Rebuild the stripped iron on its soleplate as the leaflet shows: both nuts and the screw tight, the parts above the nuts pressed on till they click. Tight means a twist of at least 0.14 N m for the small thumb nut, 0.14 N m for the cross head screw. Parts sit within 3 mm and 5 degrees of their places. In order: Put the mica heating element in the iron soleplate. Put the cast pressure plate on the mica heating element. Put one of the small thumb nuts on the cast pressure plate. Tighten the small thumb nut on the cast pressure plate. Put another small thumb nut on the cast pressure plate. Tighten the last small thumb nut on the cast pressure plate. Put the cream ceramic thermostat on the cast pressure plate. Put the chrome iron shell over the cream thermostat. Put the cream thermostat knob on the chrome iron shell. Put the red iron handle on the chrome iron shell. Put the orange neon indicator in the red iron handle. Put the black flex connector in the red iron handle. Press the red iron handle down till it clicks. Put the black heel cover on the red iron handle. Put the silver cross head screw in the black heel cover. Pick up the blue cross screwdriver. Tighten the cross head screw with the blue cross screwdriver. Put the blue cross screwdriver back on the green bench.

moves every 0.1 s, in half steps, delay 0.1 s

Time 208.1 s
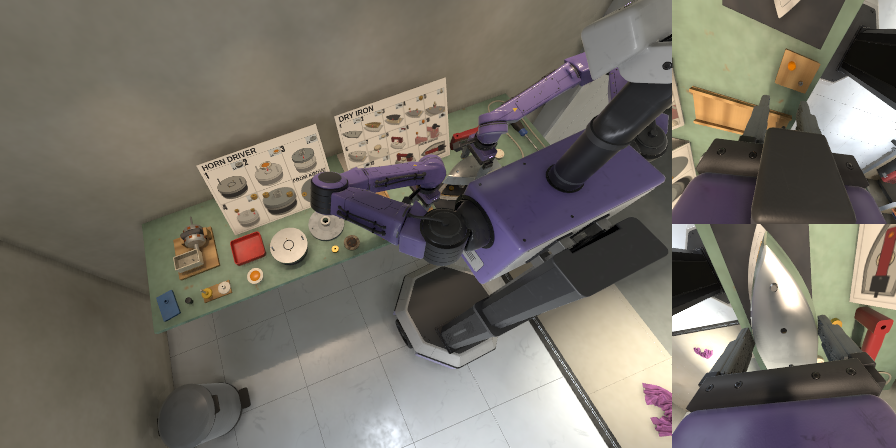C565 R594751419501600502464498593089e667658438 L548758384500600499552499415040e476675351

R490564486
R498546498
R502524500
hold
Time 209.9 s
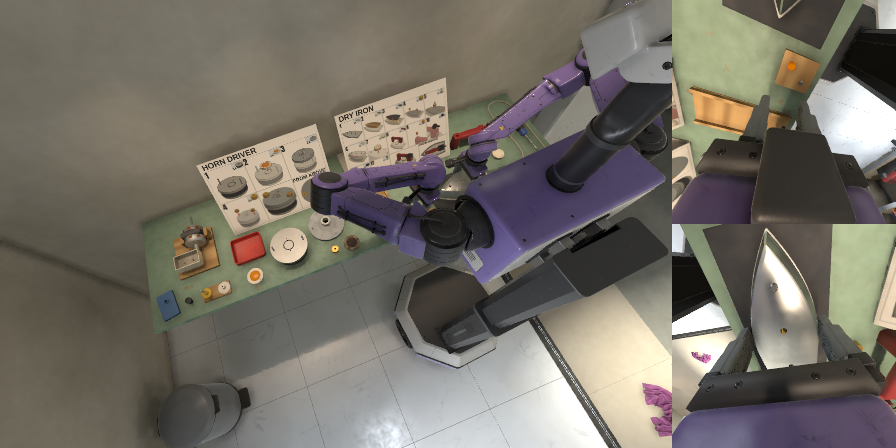C565 R590767414500600502463498593089e657667440 L548758384501600499552499415040e476675351

hold
hold
hold
R498506500
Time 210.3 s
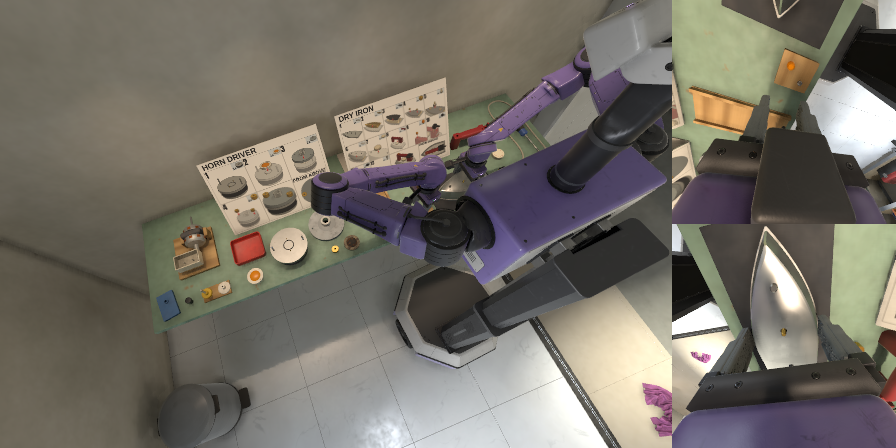C565 R590768414501600502463498593089e656668440 L548758384500600499552499415040e476675351

R496498499
R496496499
hold
hold
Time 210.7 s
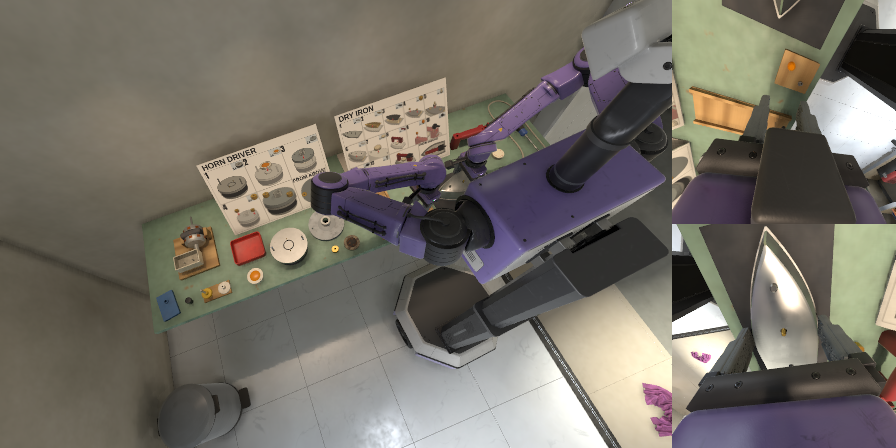C565 R590768414501600502463498593089e656668440 L548758384500600499552499415040e476675351

hold
hold
R496496499500500502514
hold
hold
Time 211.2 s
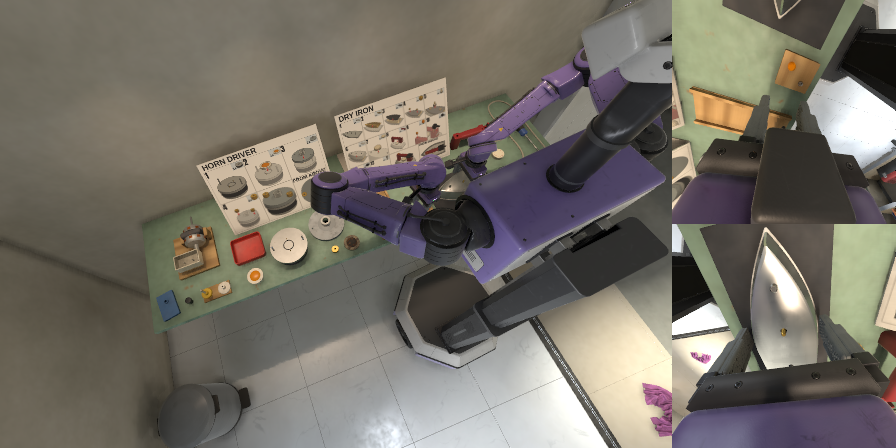C565 R590768414500600502463498593094e656668440 L548758384500600499552499415040e476675351

hold
hold
hold
R507478505
